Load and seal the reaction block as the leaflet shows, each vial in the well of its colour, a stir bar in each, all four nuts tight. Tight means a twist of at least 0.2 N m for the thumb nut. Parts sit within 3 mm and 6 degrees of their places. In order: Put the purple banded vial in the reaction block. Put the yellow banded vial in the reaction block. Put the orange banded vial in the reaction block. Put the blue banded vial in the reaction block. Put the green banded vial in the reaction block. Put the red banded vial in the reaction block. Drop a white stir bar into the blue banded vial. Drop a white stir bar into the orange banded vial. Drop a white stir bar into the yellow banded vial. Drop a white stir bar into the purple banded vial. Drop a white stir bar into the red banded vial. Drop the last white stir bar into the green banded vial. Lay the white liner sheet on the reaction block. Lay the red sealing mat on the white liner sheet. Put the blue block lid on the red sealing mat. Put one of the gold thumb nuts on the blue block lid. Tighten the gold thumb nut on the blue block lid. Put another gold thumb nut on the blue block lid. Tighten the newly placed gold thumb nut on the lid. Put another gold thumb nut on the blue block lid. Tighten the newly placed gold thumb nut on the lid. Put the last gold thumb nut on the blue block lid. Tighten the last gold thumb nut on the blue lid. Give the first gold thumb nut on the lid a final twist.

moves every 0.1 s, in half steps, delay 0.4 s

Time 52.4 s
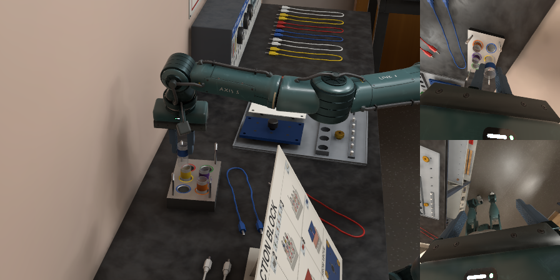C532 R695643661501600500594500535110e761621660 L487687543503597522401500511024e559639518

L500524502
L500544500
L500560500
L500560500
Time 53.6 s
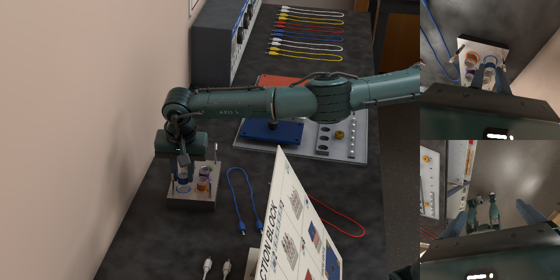C532 R695643661501600500594500535110e761621660 L487707544503598522401500511024e559641520

hold
L500500500500498500515
L500500500500498500510
L500500500500500500500
hold
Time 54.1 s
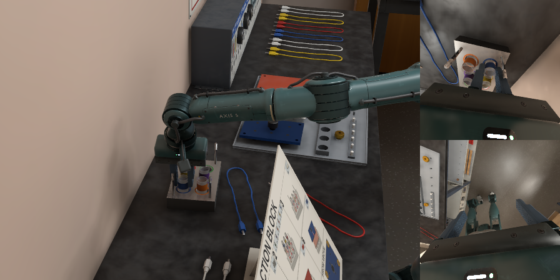C532 R695643661501600500594500535110e761621660 L487709544503598522401500511024e558641520

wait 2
L500488500
L500476500
L500462500
L502452500
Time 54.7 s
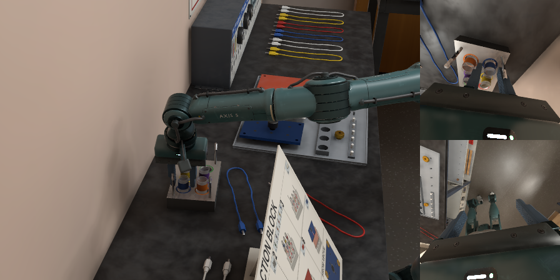C532 R695643661501600500594500535110e761621660 L487709544502598522401500510034e558641520

L512454508500504500500
L529462517502506500503e515496463
L557474532504512500500e526496443
L584484549506518498500
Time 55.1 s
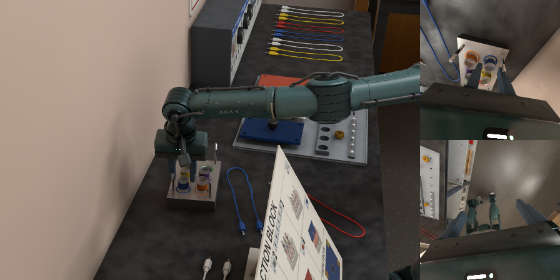C532 R695643661501600500594500535110e761621660 L487705544503598522401500510034e559640519

L604492562508522498500
L613498568508526498500
L617500572508526496500
L615502574508526494500
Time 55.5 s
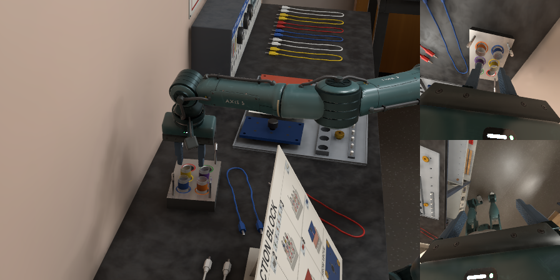C532 R695643661501600500594499535110e761621660 L493696548503597523401500515037e563639511

L613502576510526494500e511504486
L611504578510526494500e502506498
L607506582508524496500e494504506
L606508588506522496500e481506523
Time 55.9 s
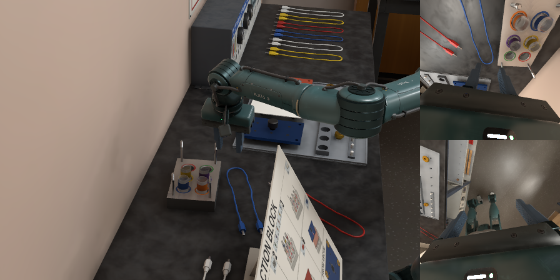C532 R695643661501600500594500535110e761621660 L517695562509596527405500533037e570637500

L600508592506520494500
L594508596506520494500
L586510603506518496500
L578508607506514496500
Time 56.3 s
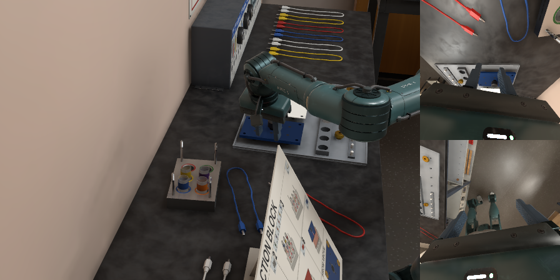C532 R695643661501600500594500535110e761621660 L541696578517594530413500550037e571637499

L574504607504512496500
L568500601502510498500
L559498588502506498500
L547496566
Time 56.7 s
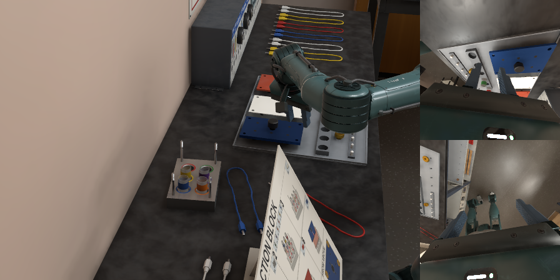C532 R695643661501600500594500535110e761621660 L561697599524592530421500562037e564639509

L534496545
L521498527
L508500512
L502500504
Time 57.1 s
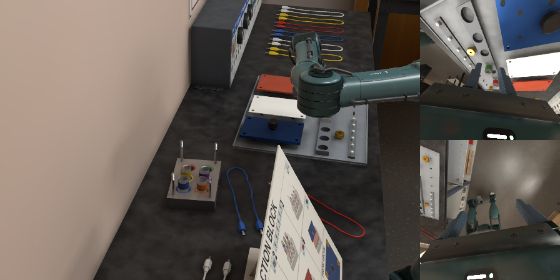C532 R695643661501600500594500535110e761621660 L576698621528592529426501567037e556642530

hold
hold
hold
L504506504
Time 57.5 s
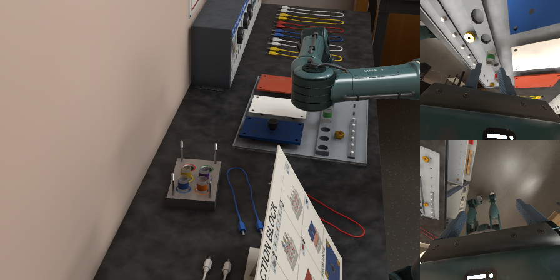C532 R695643661501600500594500535110e761621660 L581697628528591530426501567037e554643537

L508514510
L515526515500502500500
L517534517
L513538514
L504538506
L500532500
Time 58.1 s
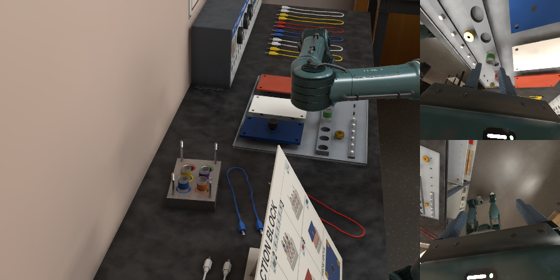C532 R695643661501600500594500535110e761621660 L582699629528591530426501567037e554644538

L500524498
L500514500
hold
hold
